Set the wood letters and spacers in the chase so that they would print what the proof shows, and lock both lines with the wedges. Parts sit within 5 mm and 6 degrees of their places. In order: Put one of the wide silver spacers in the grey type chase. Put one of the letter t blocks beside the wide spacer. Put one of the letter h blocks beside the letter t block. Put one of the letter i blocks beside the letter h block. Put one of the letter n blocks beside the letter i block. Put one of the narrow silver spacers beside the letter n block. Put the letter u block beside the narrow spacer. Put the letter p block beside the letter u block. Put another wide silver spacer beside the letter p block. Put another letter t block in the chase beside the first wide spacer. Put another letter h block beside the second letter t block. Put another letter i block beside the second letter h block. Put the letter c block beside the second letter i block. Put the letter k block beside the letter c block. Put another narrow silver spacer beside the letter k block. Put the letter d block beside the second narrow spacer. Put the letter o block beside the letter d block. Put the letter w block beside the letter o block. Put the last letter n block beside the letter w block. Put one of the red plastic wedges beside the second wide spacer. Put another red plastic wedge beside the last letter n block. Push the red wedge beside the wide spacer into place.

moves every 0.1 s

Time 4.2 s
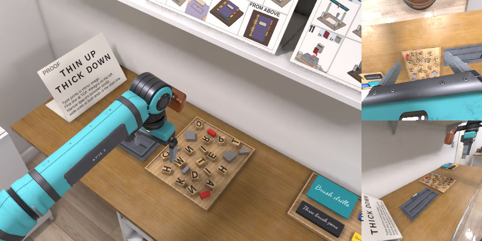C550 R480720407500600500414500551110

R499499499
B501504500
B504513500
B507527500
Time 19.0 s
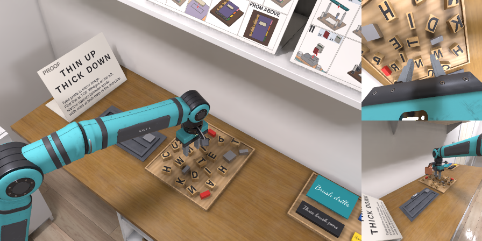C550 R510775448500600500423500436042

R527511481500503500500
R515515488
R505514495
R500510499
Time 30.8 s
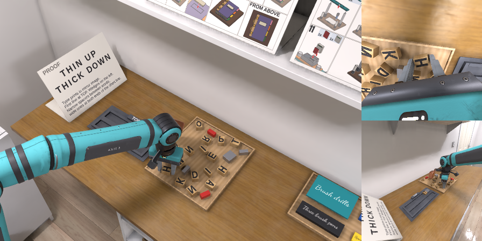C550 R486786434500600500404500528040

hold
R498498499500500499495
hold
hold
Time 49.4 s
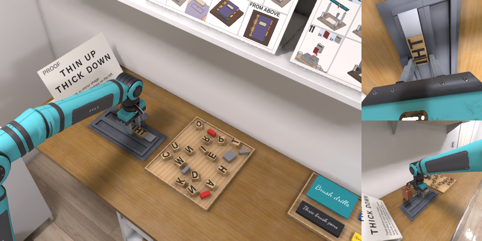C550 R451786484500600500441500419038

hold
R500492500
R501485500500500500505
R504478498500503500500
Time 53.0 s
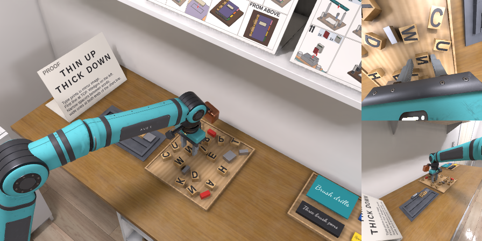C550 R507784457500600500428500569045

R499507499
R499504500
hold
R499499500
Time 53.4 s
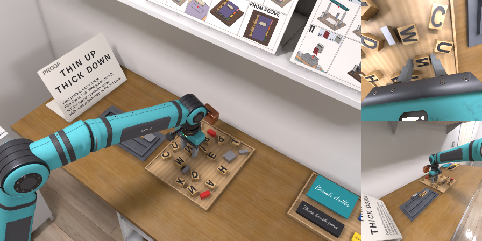C550 R507786457500600500428500569045

hold
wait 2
R499498500500500500495
hold
R499498500500500500495
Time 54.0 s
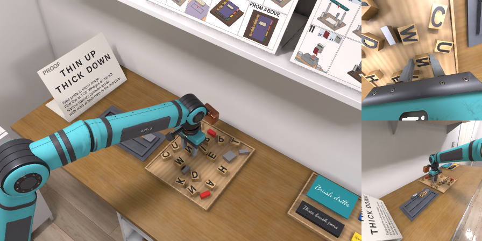C550 R507786457500600500428500569040

hold
R499499499500500500495
hold
R498499499500500500495
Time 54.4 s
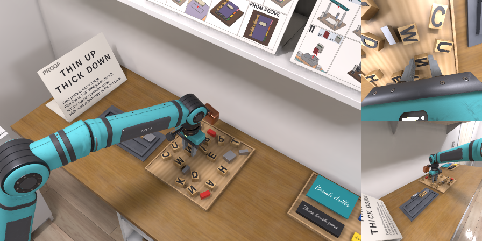C550 R507786457500600500428500569033

R498499500
hold
R499499500
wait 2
R499492500
R499485500
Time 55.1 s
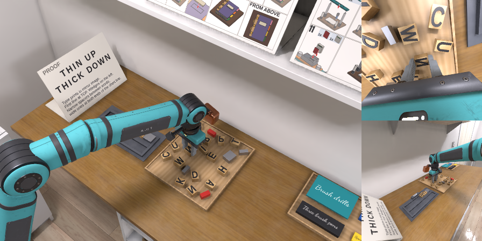C550 R507785457500600500428500569033

R496476501500498500500
R491473503500495500500
R483475509500489500500
R474482514500484500500
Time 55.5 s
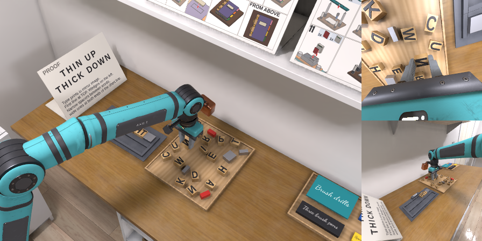C550 R503776459500600500421500562033

R470489516500481500500
R470493515500480500500
R472495514500480500500
R475497513500480500500
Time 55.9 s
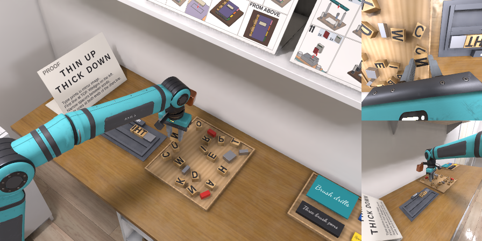C550 R492774464500600500408500539033

R477499512500480500500
R478499510500480500500
R479498509500480500500
R480498509500480501500
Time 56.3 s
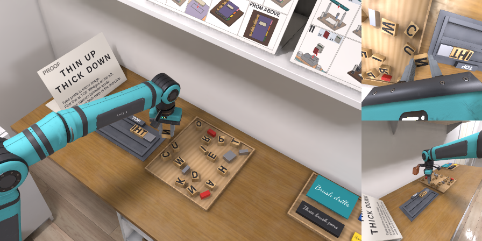C550 R484774468501600500401501513033

R481499509500481501500
R481500510500481500500
R481499510501480500500
R482498509501480500500
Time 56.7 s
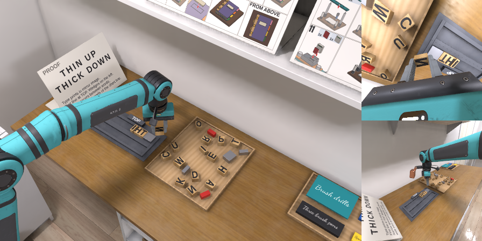C550 R477774472500600500401500486033

R482498508500480500500
R481498509500480500500
R480499509500480500500
R479499510500480501500
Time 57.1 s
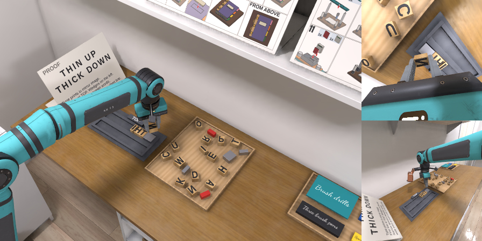C550 R470774475501600500408501461033

R477499511500481501500
R477498511500481500500
R474498512500480500500
R472498513500480500500
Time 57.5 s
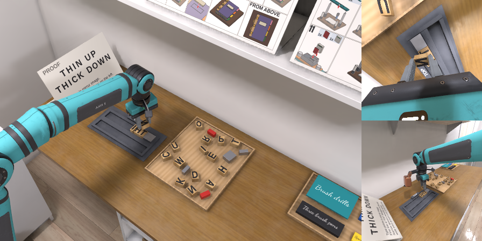C550 R461774480500600500422500438033

R468502515500480501500
R467506516500481500500
R470512514500484500500
R476516511501488500500
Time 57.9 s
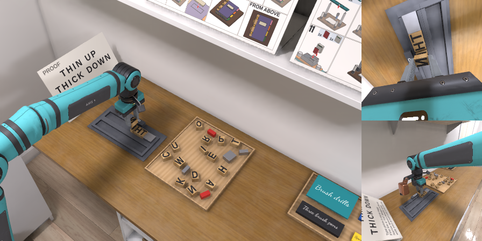C550 R449777485501600500438500421033

R486517506501493501500
R494514502
R498510500
R499506499500500500500
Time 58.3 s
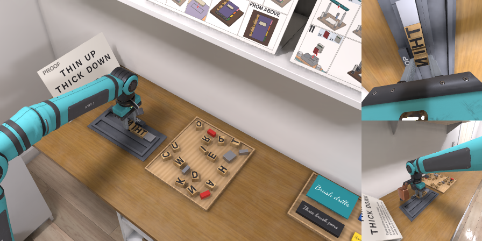C550 R447783486500600500442500419033

R499502499
hold
hold
R500499501
hold
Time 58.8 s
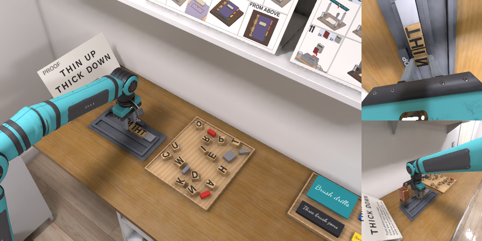C550 R447783487500600500442500419033

R500499501
R499500500
R499501500
R499503500
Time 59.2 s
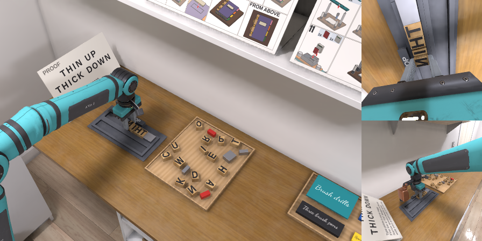C550 R447784487500600500442500419033

R500504499
R500504499
R501504499
R501502499
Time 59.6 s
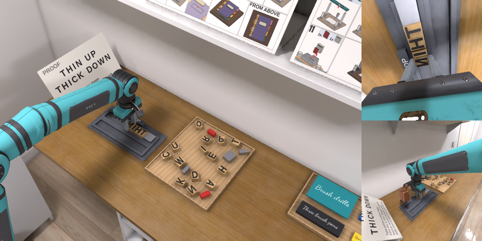C550 R447786487500600500442500419033

R502501498
R502500498
R502500498
hold
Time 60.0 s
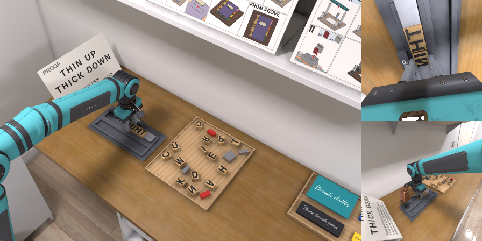C550 R448786486500600500442500419033

hold
hold
R501499498
R502499497
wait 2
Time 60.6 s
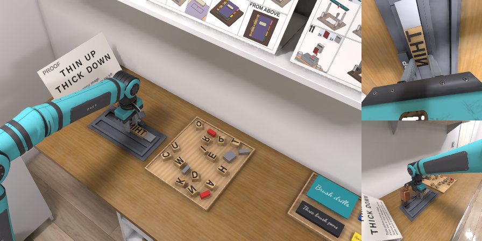C550 R448786486500600500442500419033

hold
R500499499500500500514
R500499499500500500505
hold
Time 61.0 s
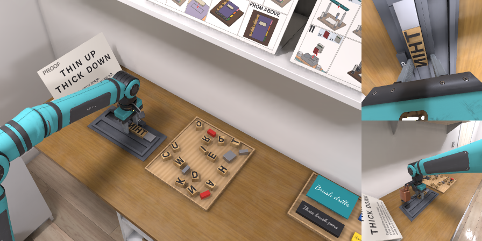C550 R448786485499600500442500419038

hold
hold
hold
hold
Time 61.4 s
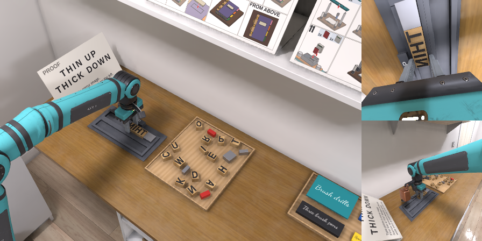C550 R449786486500600500442500419038

hold
R499493499
R500486499500500500505
R503479496
R508476491
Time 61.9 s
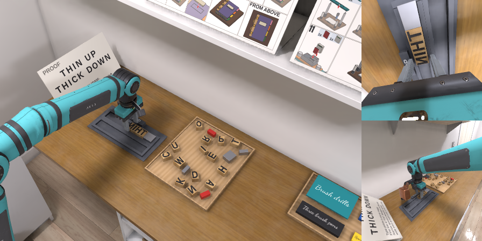C550 R449782485500600500442500419043

R518477482
R528482473500501500500
R534488468
R536492466500501499505
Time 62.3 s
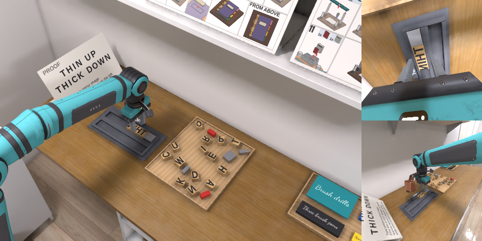C550 R459775477499600500441500419043

R535496465500501499500
R535499464
R535499464499502500497
R535498465
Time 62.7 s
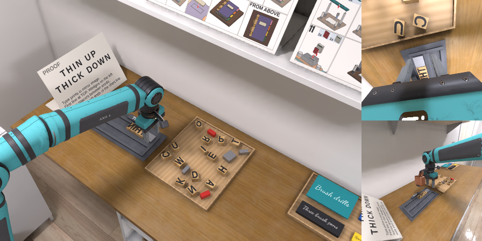C550 R473775464499600501440500420045

R535497465500502499500
R534497465
R534498465500501499500
R534499466499501500500
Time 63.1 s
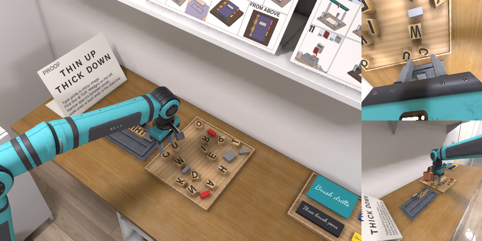C550 R486774451500600501439501421045

R534501466
R534503467499501500500
R528507471
R522511478500501499500
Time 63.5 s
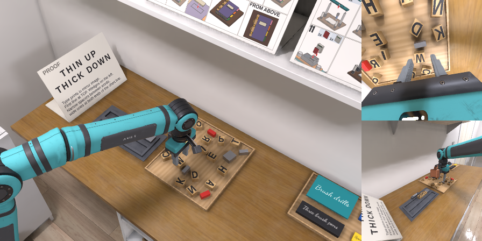C550 R500776439499600500438500422045

R512515487
R504516494
R499515498
R498513499
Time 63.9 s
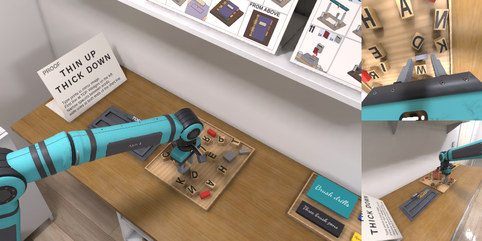C550 R503782435500600500437500422045

R499510500
R499508500
R499504500
hold
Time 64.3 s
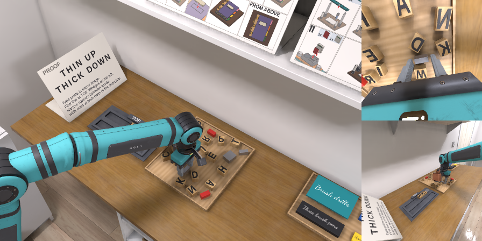C550 R503786435500600500437500422045

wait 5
R498498500
hold
hold
hold
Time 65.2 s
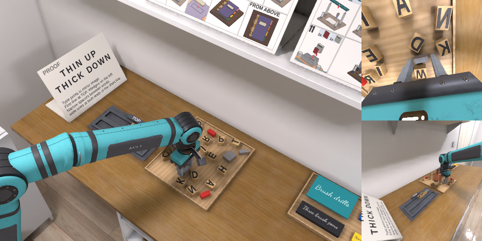C550 R503786436500600500437500422045

R499499500500500500495
hold
R499499500500500500495
hold
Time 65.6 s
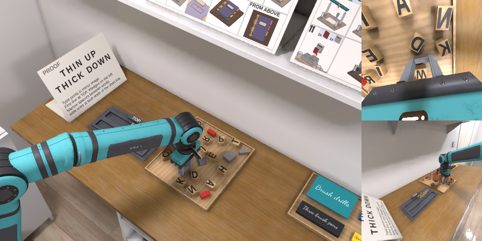C550 R503786436500600500437500422035

R499498499500500500495
hold
hold
hold
R499492500500500500495
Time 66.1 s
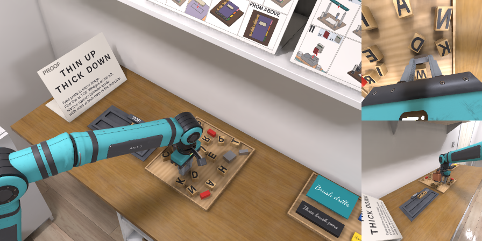C550 R503786435500600500437500422033

R498484500
R495476503
R489472508
R479475520
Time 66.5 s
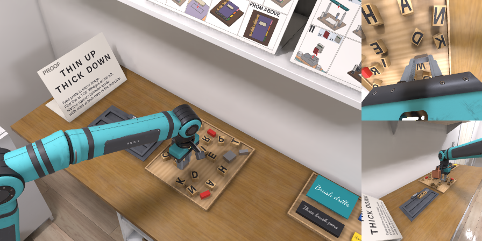C550 R501777438500600500437500422033

R468481530500499500500
R461489536
R457494537500499500500
R458498537500498500500
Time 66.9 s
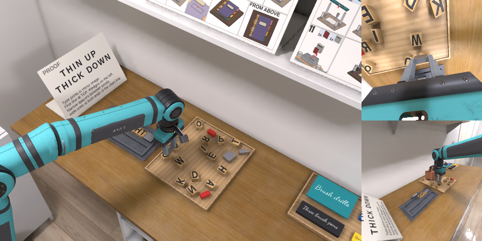C550 R486774451500600500438500421033

R459499537
R460499538501498500500
R459498538
R458497538501498500500
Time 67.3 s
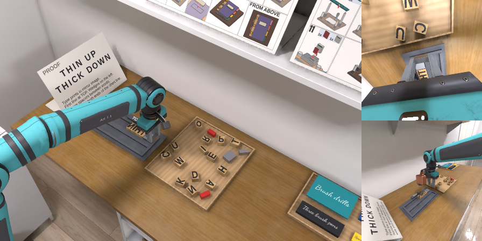C550 R471774465501600500440500420033

R458497537
R459498537500498501500
R460500538
R460503538
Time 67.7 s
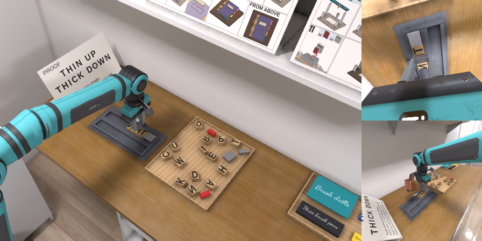C550 R455774479500600499442500419033

R460507536501499500500
R467512529
R476517521
R487518511
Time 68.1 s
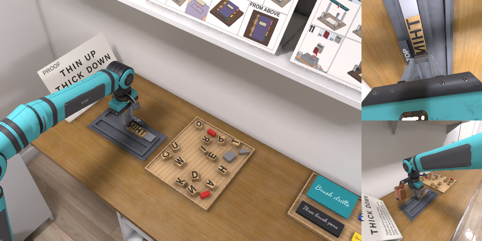C550 R444779490500600500442500418033

R495515503
R498509499
R499505498
hold
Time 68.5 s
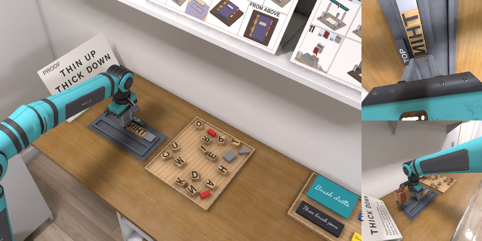C550 R443783490500600500442500418033

R500500499
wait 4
R500499499
hold
hold
hold
R500499499500499500500
R501500498
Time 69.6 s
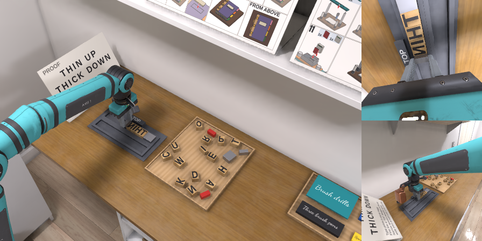C550 R443783490500600500443500418033

R501502498
R500503498
R499503499
R499503499
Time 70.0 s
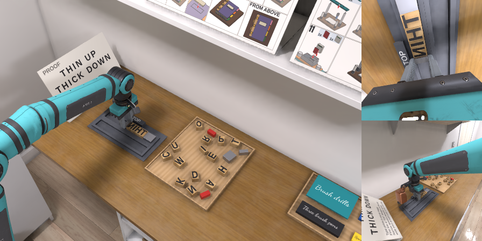C550 R444784489500600500443500418033

R500503499
R501503498
hold
R501499498
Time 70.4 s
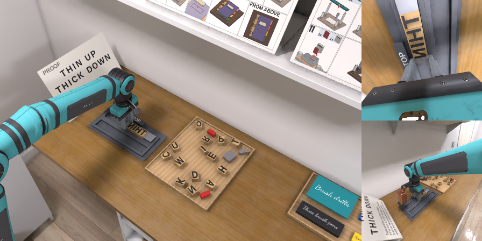C550 R444786489500600500443500418033

hold
hold
hold
R500500499500500500514
R500500498500500500505
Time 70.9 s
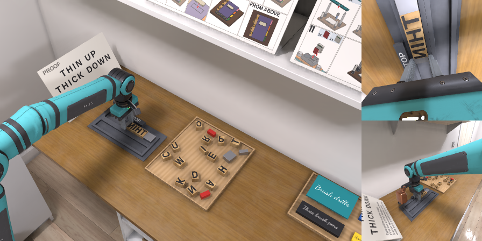C550 R444786489500600500443500418042

R500500499
hold
hold
hold
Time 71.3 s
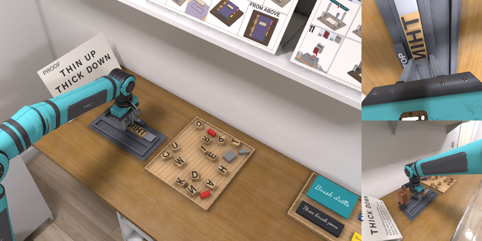C550 R444786489500600500443500418038

hold
hold
R499492499
R500485498500499500503
R505477496500497500500
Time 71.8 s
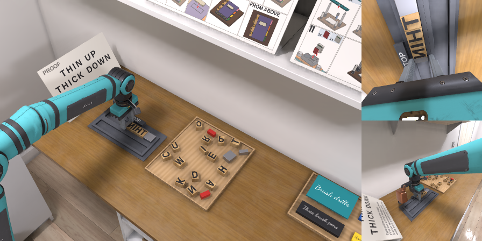C550 R444784489500600500443500418038

R511475493500494500508
R522477487500489500500
R531482481500484500500
R534489480500481500500
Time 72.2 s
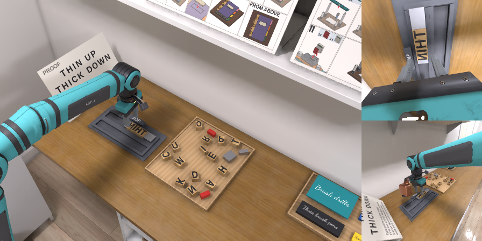C550 R451775484500600500455500411046

R532496481500480499500
R528499483500480499500
R526499483499480499500
R524499484499480500500
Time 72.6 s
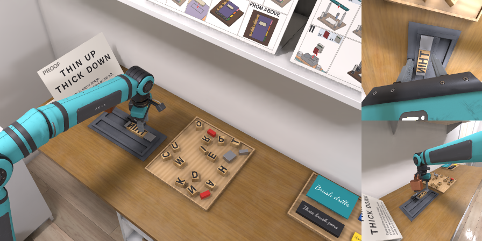C550 R463775478500600501480500402046

R523499485500480500500
R523499485500480500500
R524498485500480499500
R526499484499480499500
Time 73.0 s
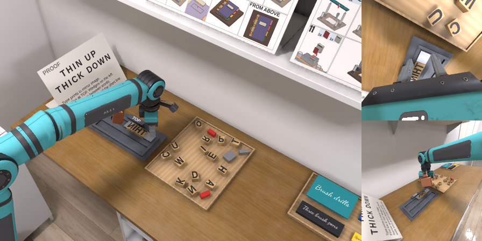C550 R473775472499600500507501400046

R529499482500480499500
R533501479500480500500
R535502477500481500500
R533507479499484500500
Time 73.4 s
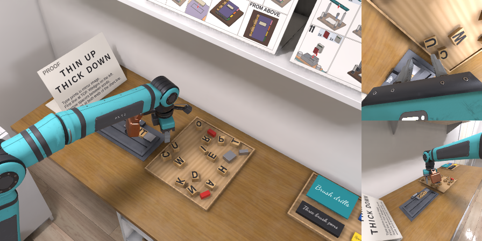C550 R485775465499600501534501406046

R527511483499488499500
R516514490
R506515496500498499500
R500514499
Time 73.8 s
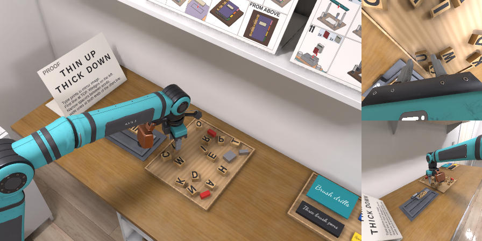C550 R493781461500600500544500410046

R499513500
R498511500500500500500
R498508500
R499504499
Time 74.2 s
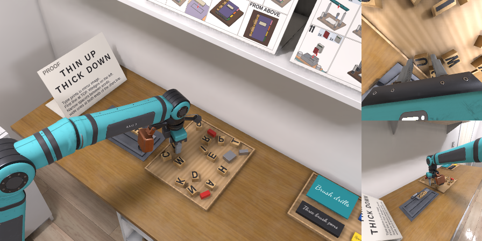C550 R493786461500600500544500410046

R499500499
hold
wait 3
R498499500
hold
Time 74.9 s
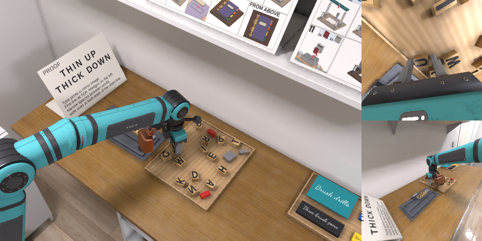C550 R493786461500600500544500410046

hold
hold
R499498500500500500495
hold
R499498500500500500495
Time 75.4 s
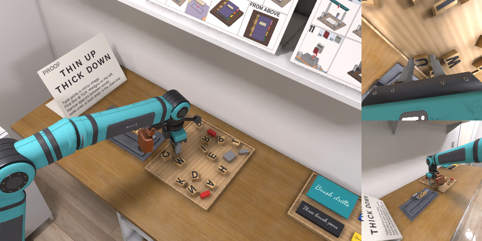C550 R493786461499600500544500410036

hold
R498499500500500500495
hold
R499499500500500499495
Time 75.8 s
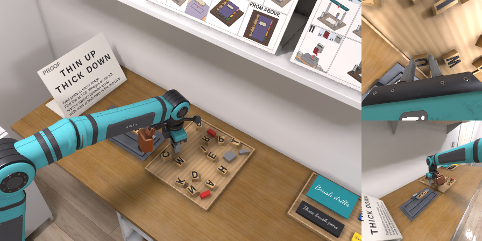C550 R493786461499600500544500410033

hold
hold
hold
R498492499500500500500
R498485500
